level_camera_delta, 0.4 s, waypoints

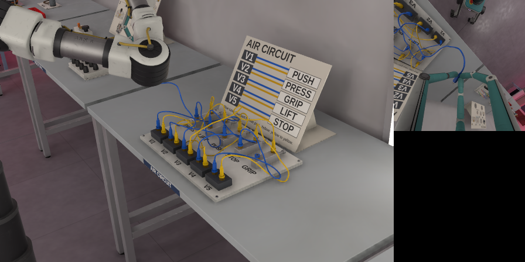R -226 557 1654, -18 92 35, -69 -37 62, 4, tips 0 -11 198, 4 6 197, -4 7 197. Base. Camera 902, -3 48 88, 100 7 0

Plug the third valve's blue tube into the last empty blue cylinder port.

R554487457494540511509t500519493i483487491m517486491 B500500500
